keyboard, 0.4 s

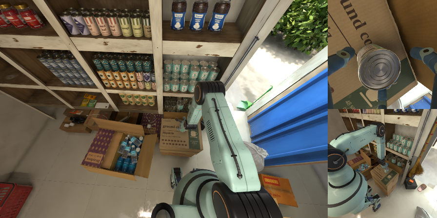R 184 942 404, -1 93 38, 86 -19 48, 100, tips 0 -58 147, 50 29 147, -50 29 147. Base. Camera 1079, 0 85 53, 100 0 0

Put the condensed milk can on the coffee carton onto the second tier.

> w3 i12 q1
